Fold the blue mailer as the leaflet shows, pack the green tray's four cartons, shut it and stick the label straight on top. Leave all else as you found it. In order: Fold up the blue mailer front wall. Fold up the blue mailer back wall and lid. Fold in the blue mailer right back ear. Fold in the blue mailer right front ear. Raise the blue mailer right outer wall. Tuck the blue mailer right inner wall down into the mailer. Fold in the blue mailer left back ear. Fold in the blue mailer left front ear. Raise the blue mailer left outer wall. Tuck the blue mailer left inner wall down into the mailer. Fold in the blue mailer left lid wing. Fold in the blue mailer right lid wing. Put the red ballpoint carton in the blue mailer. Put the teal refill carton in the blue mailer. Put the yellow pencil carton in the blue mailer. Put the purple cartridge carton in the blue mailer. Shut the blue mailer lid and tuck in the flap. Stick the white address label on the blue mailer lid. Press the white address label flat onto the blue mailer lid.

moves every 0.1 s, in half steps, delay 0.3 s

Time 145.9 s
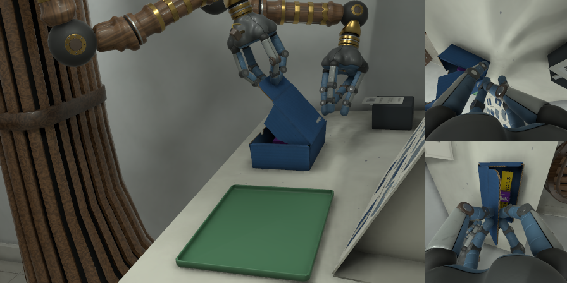C518 R531564565531594488463523590022t500478676i520501675m500520675r479498675e415525536 L581593594471587460562548562000t500472661i532495689m499464690r476497688e499508628

R539450484508500519500t500498500i506499501m500506501r488502501
R550450481505500514500t500492500i509500501m500509501r494500500
R558448474503500508500t500489500i510500501m500510501r498499500
R561446472500500504500t500492500r500499499
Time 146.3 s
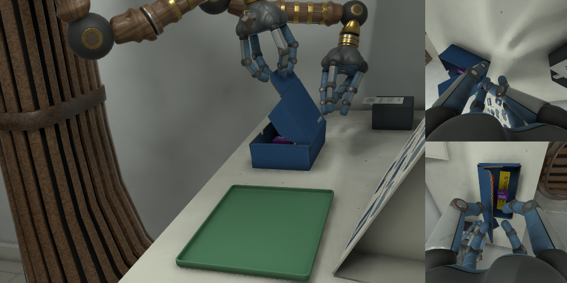C518 R535556563519598493461514591048t500465679i532500678m500533678r459501679e425522540 L581593594472587460562548562000t500472661i532495689m499464690r476497688e499508628

R560452474t500497500r501499499
R552480477498500496500
R542508482497500494500t500501500
R527518487497500494500
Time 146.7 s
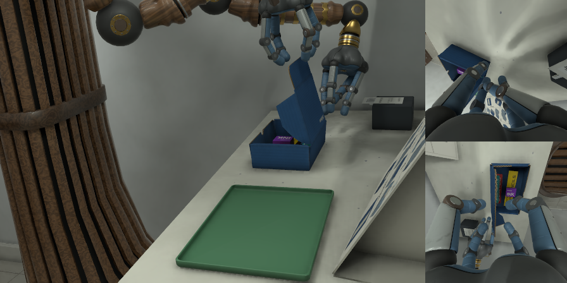C518 R548546558513599495460510591067t500455679i543500679m500543679r456501679e441516545 L581593594472587460562548562000t500472661i532495689m499464690r476497688e499508628

R515516492
R506516495500500496500
Rm500502500
Ri501502501m500503501
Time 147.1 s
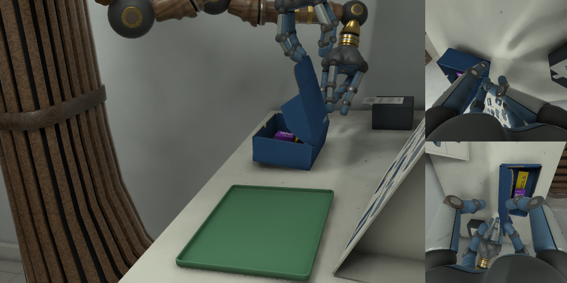C518 R557546555515599494460512591066t500456679i543499678m500542678r456500679e449513545 L581593594472587460562548562000t500472661i532495689m499464690r476497688e499508628

hold
Ri502502501
R492508501500500496500m500503501
R481508506497500492500
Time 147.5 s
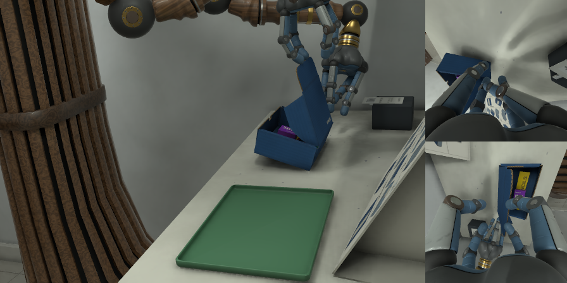C518 R558546555515599494460512591067t500456679i543499678m500543678r456500679e449512545 L581593594472587460562548562000t500472661i532495689m499464690r476497688e499508628

R471508511497500488500i502502501
R467508511495500486500
R467510511494500484500
R467510511497500486500m499503501
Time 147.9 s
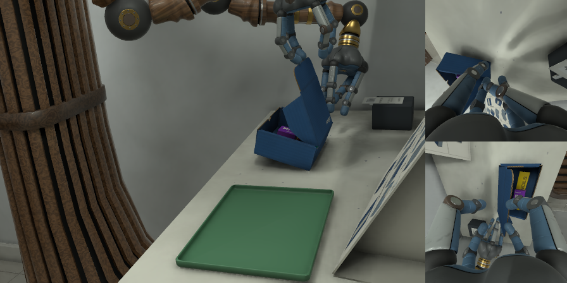C518 R555546555518598493461514591067t500456679i543500678m500543678r456500679e447514545 L581593594471587460562548562000t500472661i532495689m499464690r476497688e499508628

R467512511497500486500
R469512511495500486500
R469512511495500486500i502501501
R471512511495500486500i502500502m499502502
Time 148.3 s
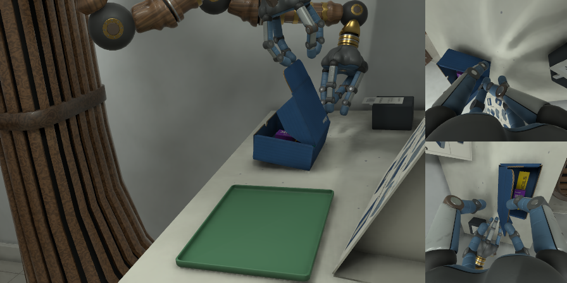C518 R550547558526596490462520590068t500456679i544500678m500544679r456500679e437518543 L581593594472587460562548562000t500472661i532495689m499464690r476497688e499508628

R473512509497500488500
R475512507497500488500
R477512506497500488500
R477506508497500490500
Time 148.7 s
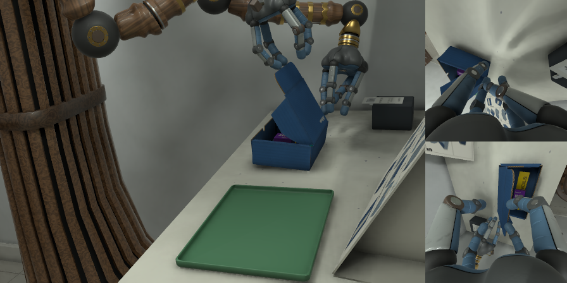C518 R544548560535593486464527589068t500456679i544501679m500544679r456500679e428522541 L581593594472587460562548562000t500472661i532495689m499464690r476497688e499508628

R477500506497500492500m499501500
R481492506m500500499
R486490503i499499499m501499499
Rm501499499
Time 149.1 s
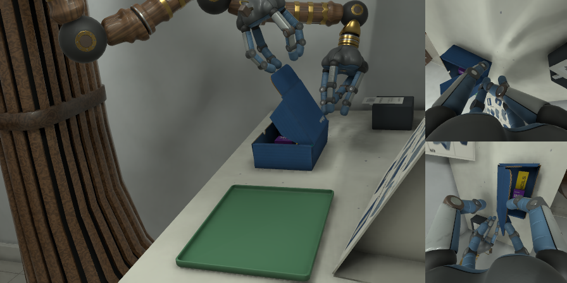C518 R540549562541590484466531589069t500456679i545501680m499546680r456500679e420524539 L581593594471587460562548562000t500472661i532495689m499464690r476497688e499508628

hold
hold
R496496498 L498496498
Re505506506 Le504506500
Re509516509 Le502518498
